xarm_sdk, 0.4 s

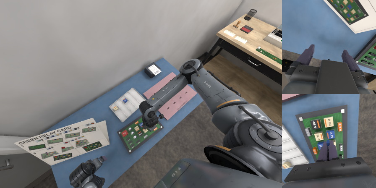R 270 -153 953, 0 0 -100, -100 3 0, 8. L 276 250 960, 0 0 -100, 17 -99 0, 94. Base. Camera 209 -38 1739, 34 -27 -90, -61 -79 0
right.set_servo_cartesian([270.5, -153.2, 952.7, -179.8, 0.1, -91.8])
right.set_gripper_position(70)
left.set_servo_cartesian([275.7, 250.3, 960.4, -179.8, 0.0, 9.6])
left.set_gripper_position(850)
base.move(0.0, 0.0, 0.0)

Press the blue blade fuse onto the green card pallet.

right.set_servo_cartesian([239.3, -48.8, 948.7, -179.9, 0.1, -92.8])
right.set_gripper_position(3)
left.set_servo_cartesian([275.7, 250.5, 960.1, -179.9, 0.0, 9.6])
base.move(-0.2, 0.1, 0.0)
